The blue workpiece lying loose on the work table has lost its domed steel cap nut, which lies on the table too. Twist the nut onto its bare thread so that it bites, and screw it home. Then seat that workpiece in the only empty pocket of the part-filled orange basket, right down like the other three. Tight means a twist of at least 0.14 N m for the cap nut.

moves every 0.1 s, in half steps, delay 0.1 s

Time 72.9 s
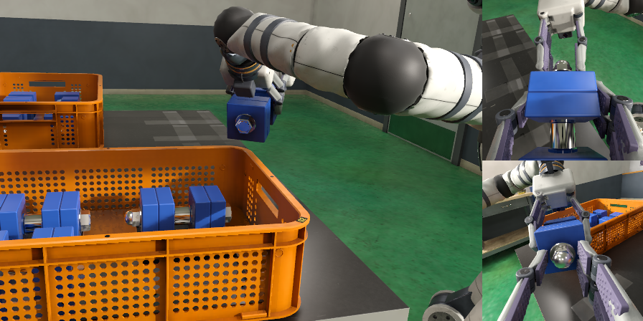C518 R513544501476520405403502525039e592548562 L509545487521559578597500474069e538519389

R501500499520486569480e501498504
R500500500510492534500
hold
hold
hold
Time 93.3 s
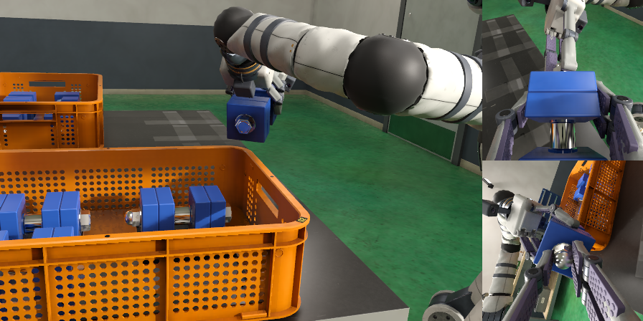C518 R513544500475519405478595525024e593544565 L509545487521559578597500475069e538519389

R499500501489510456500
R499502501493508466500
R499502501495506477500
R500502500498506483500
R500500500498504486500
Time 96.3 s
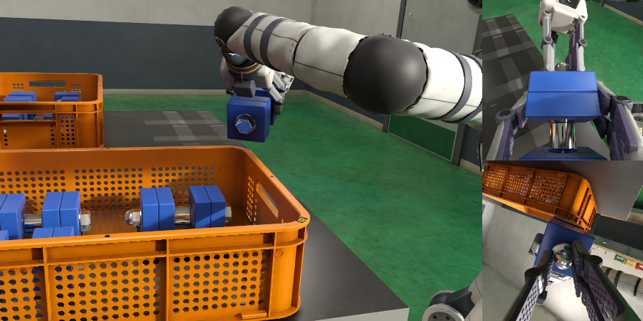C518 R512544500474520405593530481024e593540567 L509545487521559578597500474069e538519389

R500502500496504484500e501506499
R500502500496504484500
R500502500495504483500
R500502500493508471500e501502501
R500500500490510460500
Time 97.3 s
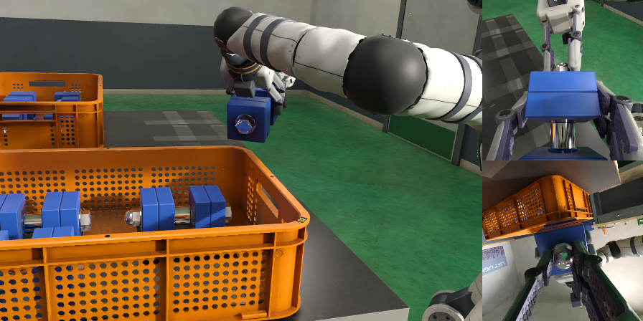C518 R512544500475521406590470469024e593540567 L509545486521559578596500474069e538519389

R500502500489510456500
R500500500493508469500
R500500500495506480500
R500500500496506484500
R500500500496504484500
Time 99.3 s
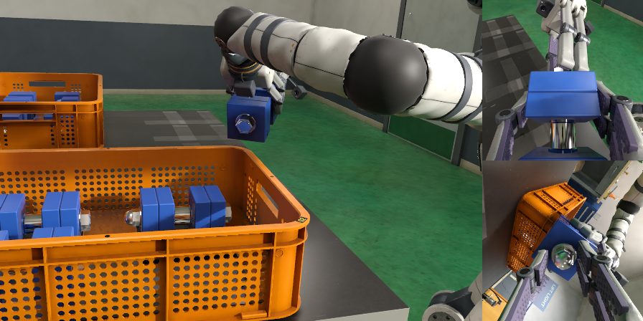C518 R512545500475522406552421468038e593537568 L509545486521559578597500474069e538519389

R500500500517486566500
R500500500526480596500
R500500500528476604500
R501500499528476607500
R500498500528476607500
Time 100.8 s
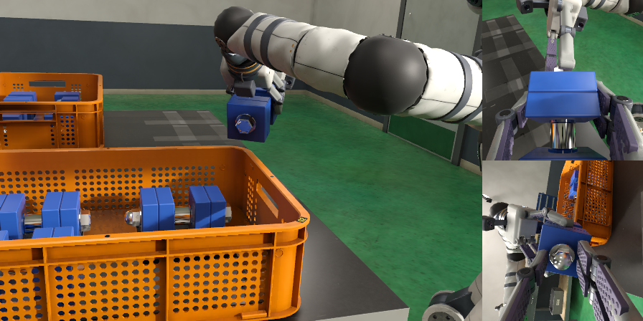C518 R512545500476520405463589528038e592549561 L509545486521559578597500474069e538519389

R501500499528478607500
R500498500530478606500e500498500
R500500500530476606500e499494501
R501500499528476604500
R501500501522482583462
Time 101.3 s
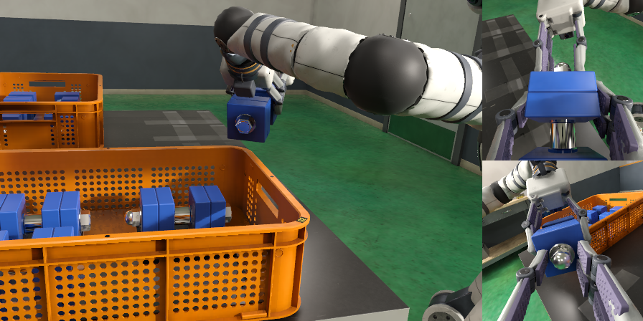C518 R512545500476521405403500525038e592548561 L509545486521559578597500474069e538519389

R500500500510490540500
hold
R500500500500500500500
hold
hold
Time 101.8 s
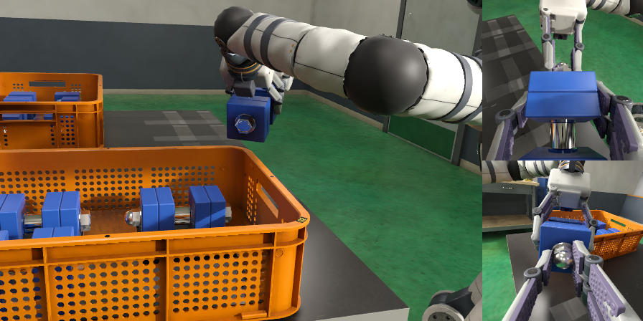C518 R512545500476521405403489522025e591549561 L509545486520559578597500475069e538519388

hold
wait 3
R500500500495506480500
R500500500490510460500
R499500501488512451500
R499500501488512451500
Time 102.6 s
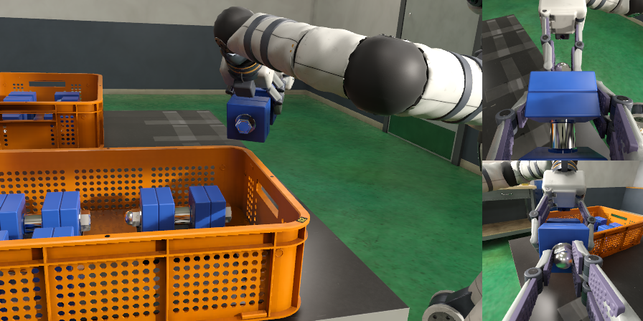C518 R513545500476521405405514527024e592548562 L509545486521559578597500475069e538519389

R499500501488512451500
R499500501488512451500
R499500501488512451500
R499500501488512451500
R499500501488512451500
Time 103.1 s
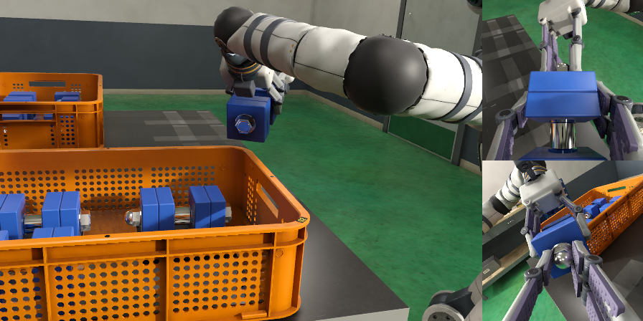C518 R513544500476520405421553531024e592547562 L509545486521559578597500475069e538519389

R499500501486512453500
R499500501488512451500
R499500501488512451500
R499502501488512451500
R499502501488512451500
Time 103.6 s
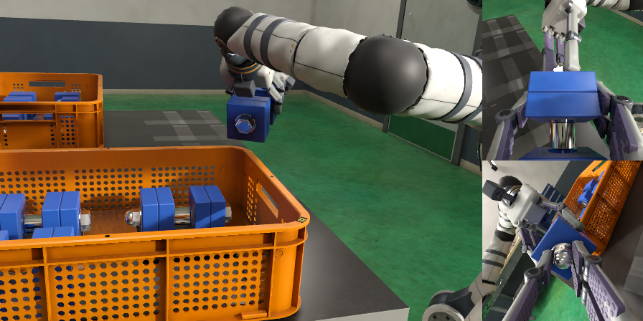C518 R512544500476519405459587528024e592546563 L509545486521559578597500475069e538519389

R499502501488512451500
R499500501488512451500
R499500501489512453500
R499500501489512453500
R499502501488512451500
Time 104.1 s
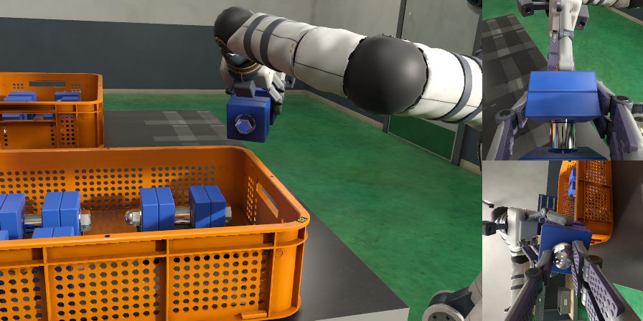C518 R512544500476519405499598520024e592544565 L509545487521559578597500475069e538519389

R499502501489512453500
R499502501492510464500
R499502501495506477500
R499502501498504483500
R499502501498504483500
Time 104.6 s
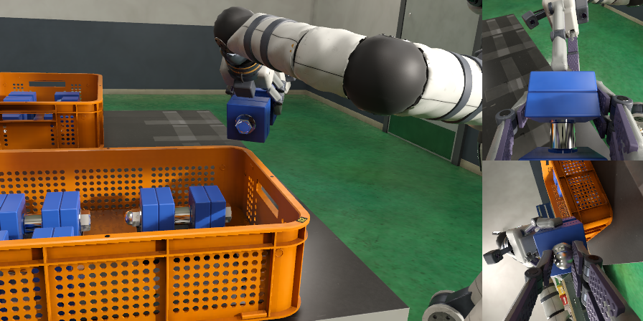C518 R512544500475519405533594511024e593543565 L509545487520559578597500475069e538519389

R500502500496506484500
R500502500496506484500
R499502501496504484500
R499502501496504484500
R499502501498504483500
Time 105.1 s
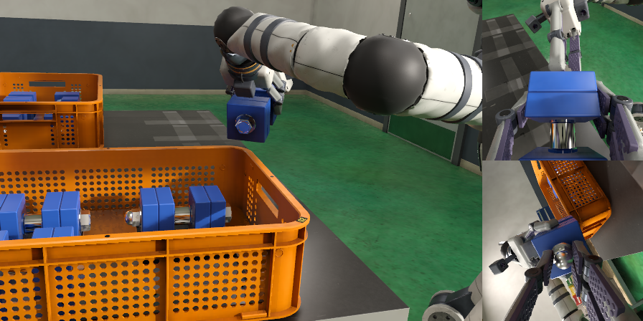C518 R512544500475519405546589506024e593542566 L509545486520559578597500475069e538519389

R500502503498504483500
R500502500496504484500
R500502500496504484500
R499502501496504484500
R499502501498504483500
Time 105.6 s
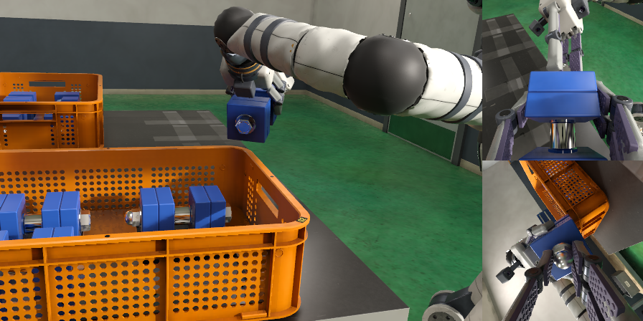C518 R512544500475519405560580501024e593542566 L509545486521559578597500475069e538519389

R500502500498504483500
R500502500496504484500
R501502501496504484500
R499502501497504481500
R499502501494508470500
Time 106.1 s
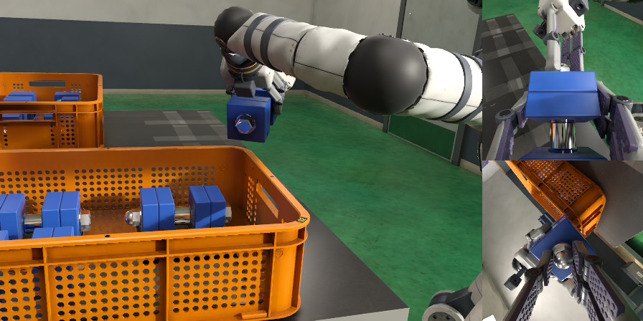C518 R512544500475520405570571496024e593541567 L509545487521559578597500475069e538519389

R500502500490510457500e501506499
R500502500489512453500
R500502500488510454500
R500502500492508464500
R500502500495506477500
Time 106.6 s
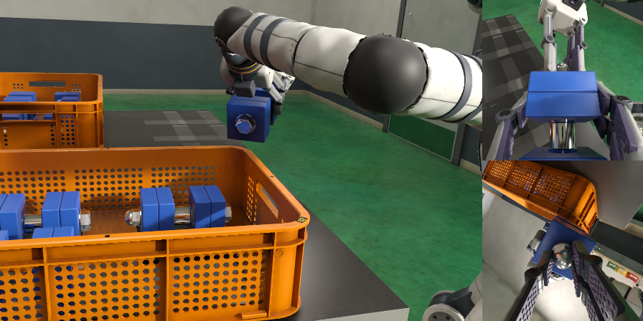C518 R512544500474520406591538483024e593540567 L509545487521559578597500474069e538519389

R500502500495504483500
R500502500496504484500
R500502500496504484500e499504499
R500502500496504484500
R500502500496504484500e500508497
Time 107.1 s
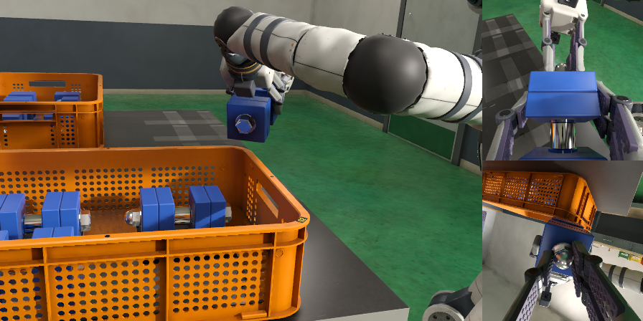C518 R512544500474521406595524480024e593540567 L509545487521559578597500474069e538519389

R500502500496504484500
R500502500496504484500
R500502500495504483500
R500502500496504484500
R500502500497504481500
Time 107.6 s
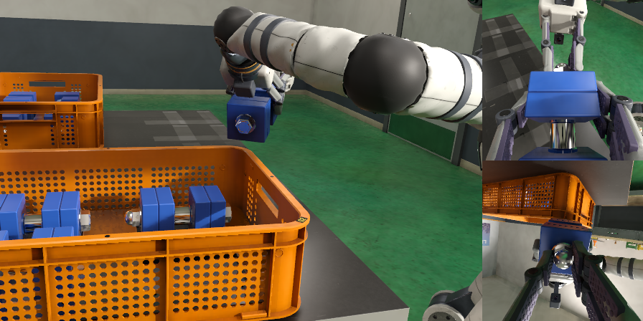C518 R512544500475520405597508476024e593541566 L509545486521559578597500474069e538518389

R500500500494508470500
R500500500489510458500e501502501
R500502500488512454500
R500502500486512453500e497504500
R500500500489512453500
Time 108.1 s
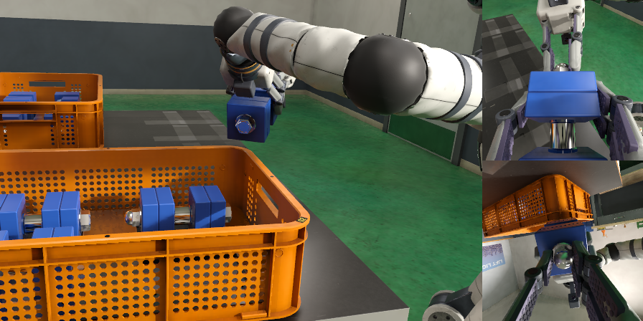C518 R512544500475521406590470469024e593540566 L509545486521559578597500474069e538519389

R500502500489510456500
R500502500492508464500
R500500500495506477500
R500500500496506484500
R500500500496504484500
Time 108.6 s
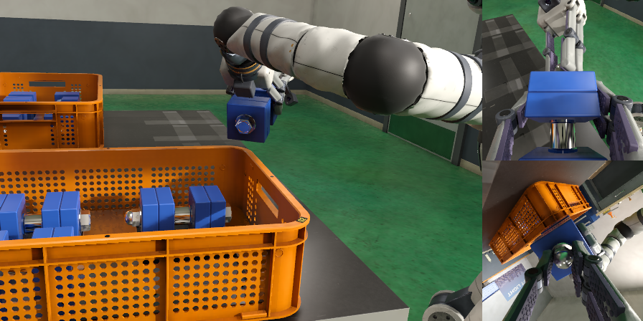C518 R512544500475521406576444467024e593539567 L509545486521559578597500474069e538519389

R500502500496504484500
R500500500498504483500
R500500500494508470500
R500500500492510461500
R500500500494506473500
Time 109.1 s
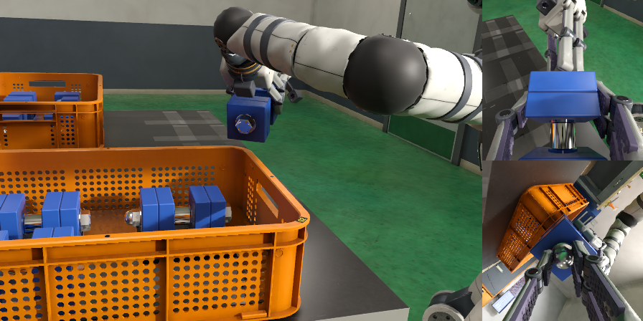C518 R512545500475521406557425468024e593538567 L509545486521559578597500474069e538519389

hold
hold
R500500500501502501514
hold
hold
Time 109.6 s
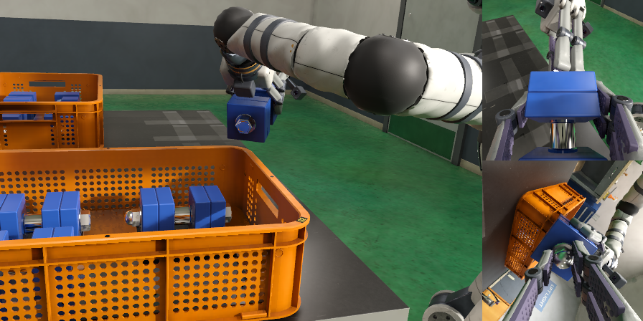C518 R512545500475521406554422468024e593538567 L509545486521558578597500474069e538519389

hold
hold
hold
R500500500502498509500
R500500500512490546500
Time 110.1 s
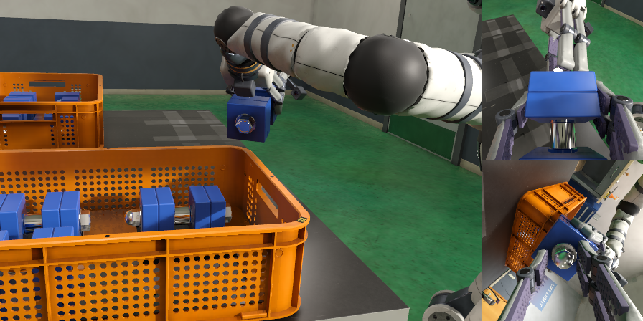C518 R512545500475522406555423468038e593538567 L509545486521559578597500474069e538519389

R501500499522480586500
R501500499528476607500
R500500500531476610500
R500500500531476610500
R500500500528476610500
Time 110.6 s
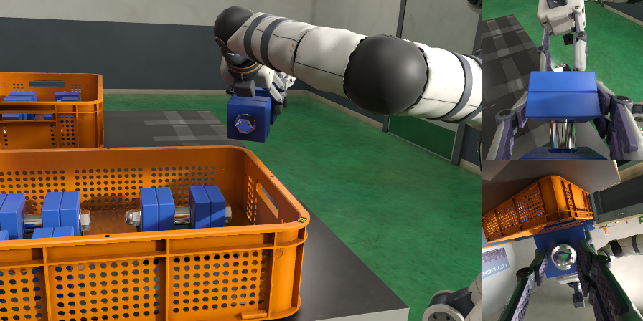C518 R512545500474521406596498473038e593542566 L509545486521559578597500474069e538519389

R500500500528476610500
R500500500529476612500
R501500499529476609500
R500498500529476609500
R500500500528476610500
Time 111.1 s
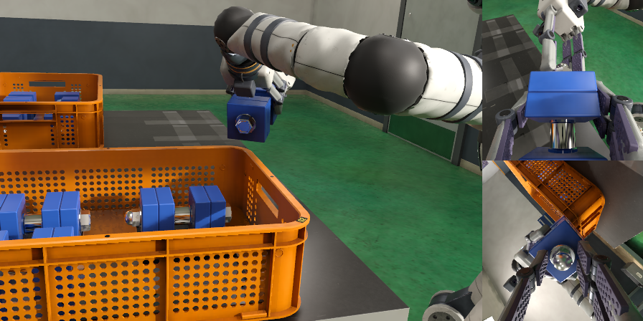C518 R512545500475520405552585504038e592547563 L509545486521559578597500474069e538519389

R500500500529476612500
R501500499529476612500
R501498499528476610500e499502496
R500500500529476609500
R501500501531476610500e496494501
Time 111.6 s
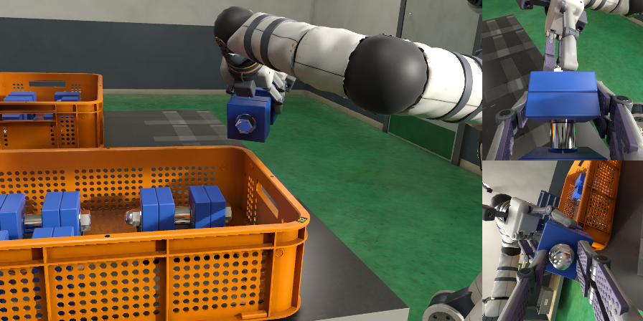C518 R512545500475520405451582530038e592549561 L509545486521559578597500474069e538518389

R501500499529474609500
R500498500529474612500e499496499
R500500500529476612500
R501500501529476609500e501496504
R500500500529476609500
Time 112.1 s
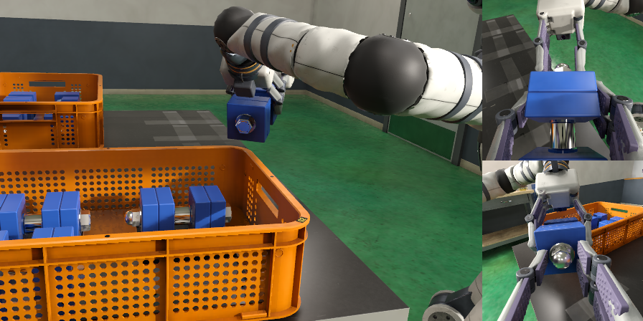C518 R512545500476521405404480520038e592548561 L509545486521559578597500474069e538519389

R500500500529476612500e500496503
R501500499529476609500
R500498500527478603480
R500500500517484566500
R500500500508494523500
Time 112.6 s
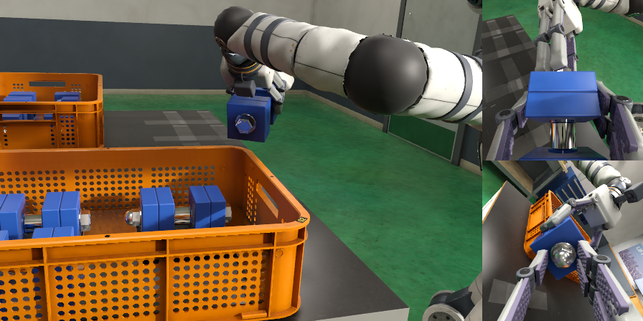C518 R512545500476521405456411491036e591549561 L509545486521559578597500474069e538519389

hold
hold
hold
R500500500498502491500
R500500500486512453500
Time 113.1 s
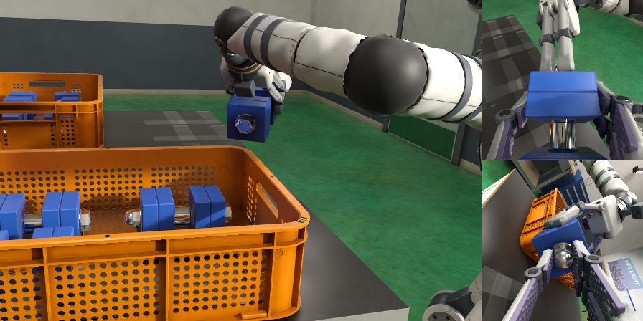C518 R512545500476522405455411491025e591549561 L509545486521559578597500474069e538519389

R500500500475520411500
R500500500471524391500
R500498500471526386500
R500500500471526386500
R500500500471526386500e504482513
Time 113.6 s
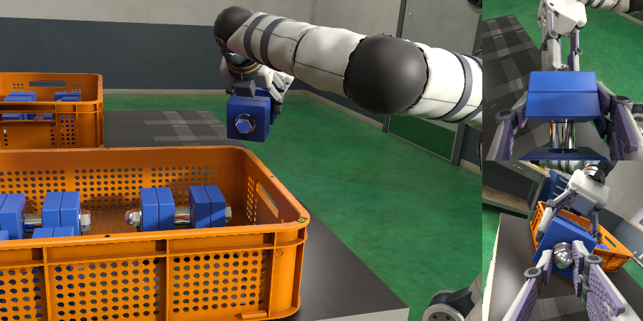C518 R512545500477521405405476518025e592546562 L509545486521559578597500475069e538519389

R499500501471526388500
R499500501469526387500
R499500501471528386500
R499500501472526387500
R499500501471526386500
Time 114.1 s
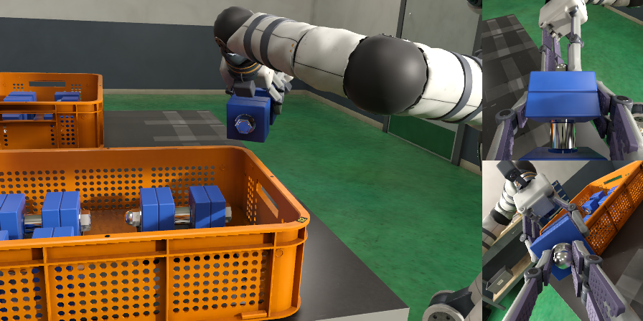C518 R512545500476519405440574530025e592542565 L509545487521559578597500475069e538519389

R497500500471526386500e504494504
R499500501472526387500e503500503
R499502501471526386500e503502503
R499502501471526386500e503500503
R499502501471526386500e501500501
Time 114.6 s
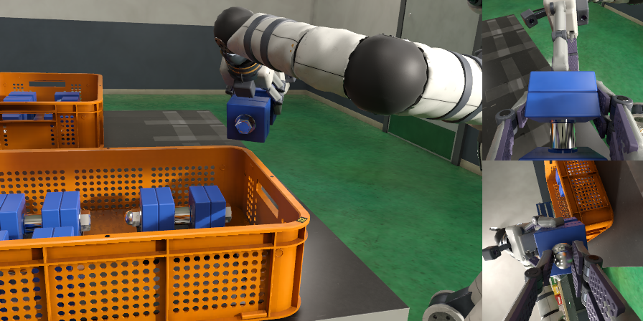C518 R512544500475519405543590507025e593541566 L509545486521559578597500475069e538519389

R500502500471526386500
R500502500472526387500e500496503
R500502500472524387500e501502499
R500502500472524396500
R500502500482516433500
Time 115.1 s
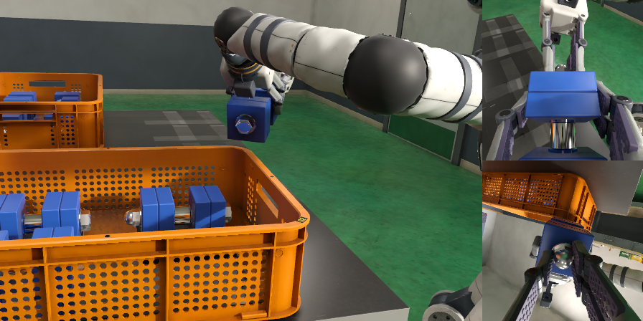C518 R512545500474521406597504475025e593540566 L509545486521559578597500474069e538519389

hold
hold
hold
R500500500500500500514
hold
hold
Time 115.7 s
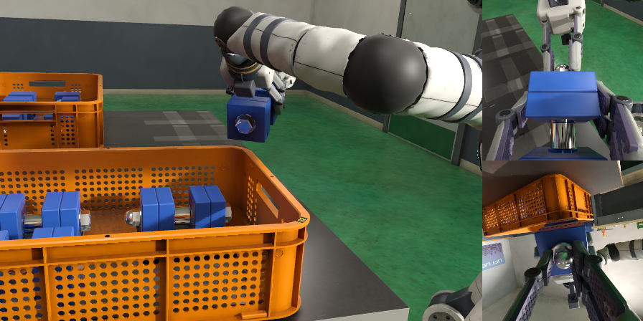C518 R512545500475521405594483471025e593540566 L509545487521559578597500474069e538519389

hold
hold
hold
R500500500508496523500
R500500500519486564500
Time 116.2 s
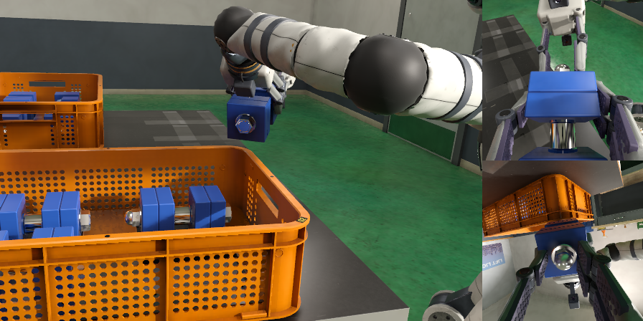C518 R512545500474521406595490472039e593540567 L509545486521559578597500474069e538519389

R501500499526478596500
R501500499528476604500
R500500500528476607500
R500500500527478606500
R500500500528476607500
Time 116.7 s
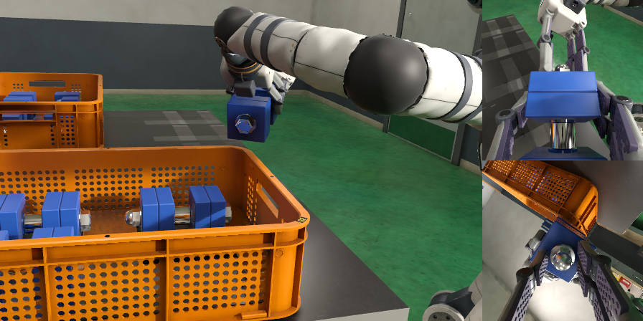C518 R512545500474520405564577499039e593545564 L509545486521559578597500474069e538519389

R501498499530476606500
R500500500528478604500
R501500499528476607500
R500500500527476606500
R500500500528476604500
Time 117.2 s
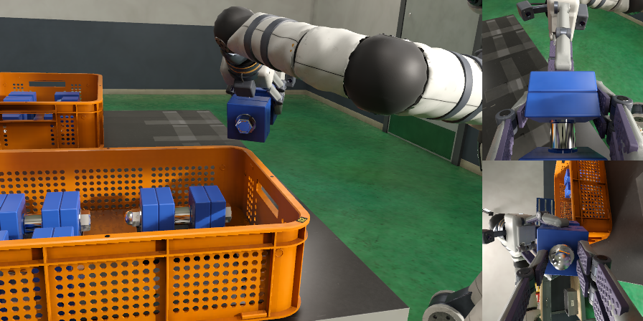C518 R512545500475520405469591527039e592548562 L509545486521559578597500474069e538519389

R500500500528476607500e499502496
R501498499528476607500e500496503
R500500500528476607500
R500500500528476607500e501498499
R501500499528478604500
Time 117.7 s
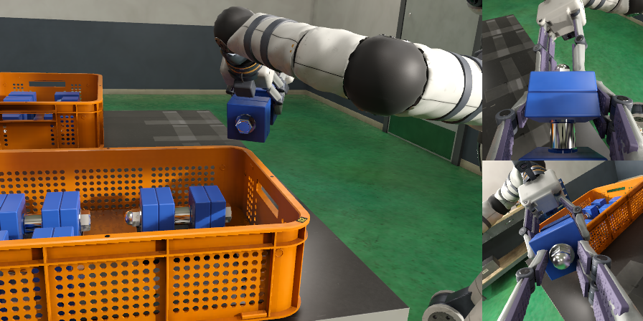C518 R512545500476520405405514527039e591548561 L509545486521559578597500474069e538519389

R501498501528478604500e501500501
R500500500530476606500e501496501
R500500500530476606500
R500500500522480583480
R500500500510490540500
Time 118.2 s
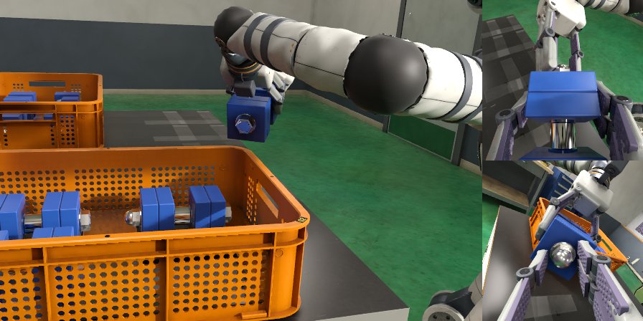C518 R512545500476522405427432503039e591549560 L509545486521559578597500474069e538519389

hold
hold
R501500499500500500500
hold
R500500500
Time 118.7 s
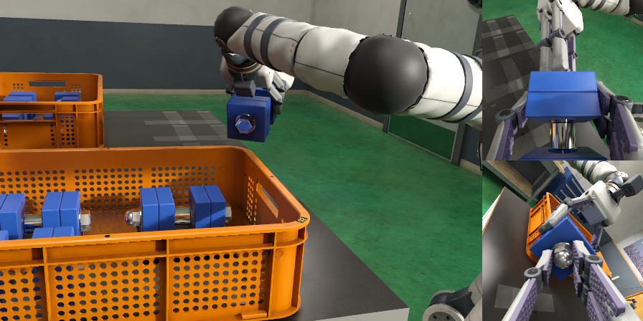C518 R512545500476521405434425500025e591549560 L509545486521559578597500475069e538519388

R500500500500500500493
R500500500495506477504
R500500500483516434500
R500500500476522406500
R500498500473524397500e502484511
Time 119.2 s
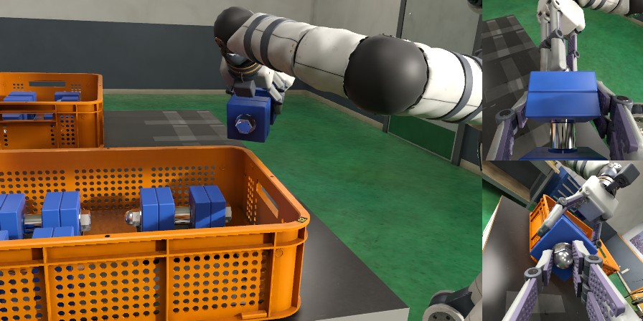C518 R512545500476521405414449510025e591548561 L509545486521559578597500474069e538519389

R500498500472524396500
R499500501472524396500
R499500501472524396500
R499500501473526394500
R499500501473524397500
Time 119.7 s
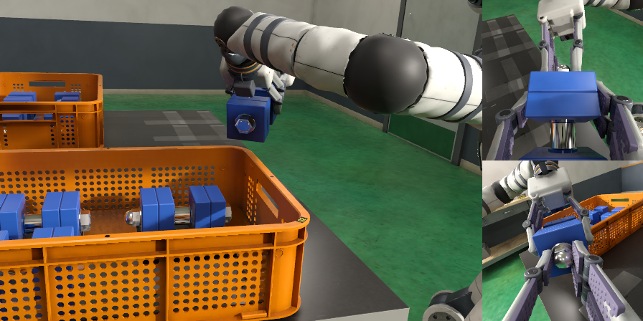C518 R512545499477520405417546530025e592544564 L509545487521559578597500475069e538519389

R499500501473524394500
R499500501473524394500
R499500501473526394500
R499502501473524394500
R499502501473524394500e503502503
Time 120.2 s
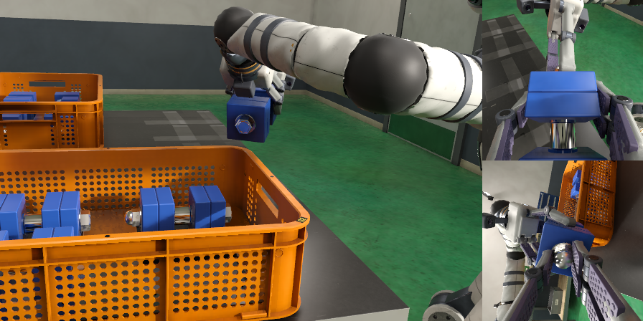C518 R512545499475519405501598520025e593541566 L509545487520559578597500475069e538519389

R499502501475524396500
R500502500473524394500e503502503
R499500501473524394500
R499502501473524397500e499498501
R499502501473524397500e500504500
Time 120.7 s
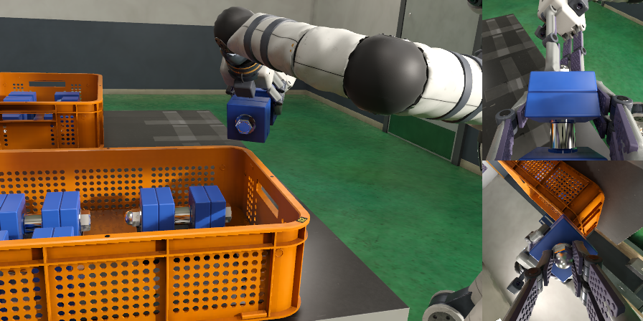C518 R512544499474520405584554489025e593541566 L509545487521559578597500474069e538519389

R500502500472524396500
R500502500472524396500e500500500
R500502500472524396500
R500502500473524394500
R500502500473524394500
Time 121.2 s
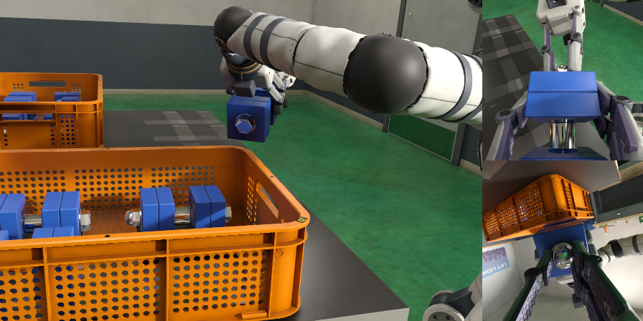C518 R512545499474521406584457468025e593539566 L509545486521559578597500474069e538519389

R500500500479518418500
R500500500490508460500
hold
hold
R500500500501500501515
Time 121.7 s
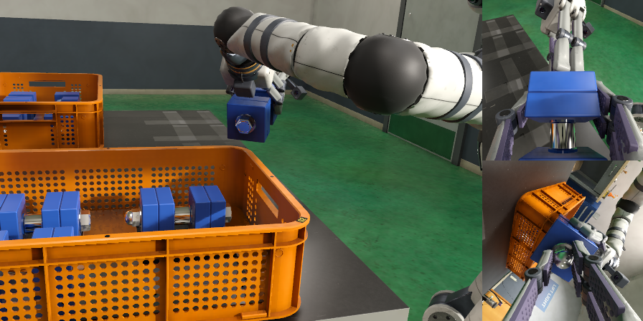C518 R512545499475521406552420469025e593537566 L509545486521559578597500474069e538519389

R501500501501500501514
hold
hold
R501500499
hold
R500500500501500507500
